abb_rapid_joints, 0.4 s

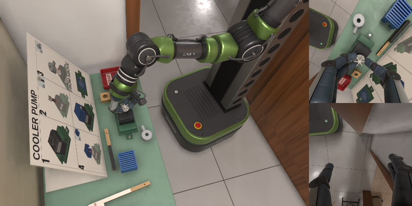R joints 17 16 60 -12 -114 -18, 453 -357 714, 0 0 -100, 100 0 0, 126, tips 0 -75 146, 12 74 147, -12 74 147. L joints -9 17 88 -18 -69 -152, 631 163 890, 0 0 -100, 95 31 0, 17, tips 0 17 145, 12 -17 147, -12 -16 146. Torso joints 666. Camera 780 554 1624, -29 -42 -86, -89 45 8
T_ROB_R: MoveAbsJ [17.1,15.9,60.1,-12.0,-114.2,-18.3], vmax, fine, tool0;
T_ROB_R: g_MoveTo 126.1;
T_ROB_R: Set_thumb [0.0,-74.8,145.6];
T_ROB_R: Set_index [11.5,73.6,146.7];
T_ROB_R: Set_middle [-11.5,73.6,146.7];
T_ROB_L: MoveAbsJ [-9.3,17.1,88.1,-18.4,-69.2,-151.7], vmax, fine, tool0;
T_ROB_L: g_MoveTo 16.7;
T_ROB_L: Set_thumb [0.0,17.1,144.9];
T_ROB_L: Set_index [11.5,-17.4,146.5];
T_ROB_L: Set_middle [-11.5,-16.0,146.2];
Set_torso [666.3];

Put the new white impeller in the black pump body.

T_ROB_L: MoveAbsJ [-9.4,16.9,86.7,-18.7,-67.8,-151.1], vmax, fine, tool0;
T_ROB_L: g_MoveTo 2.1;
T_ROB_L: Set_thumb [0.0,8.5,141.8];
T_ROB_L: Set_index [11.5,-9.3,144.0];
T_ROB_L: Set_middle [-11.5,-9.8,144.2];
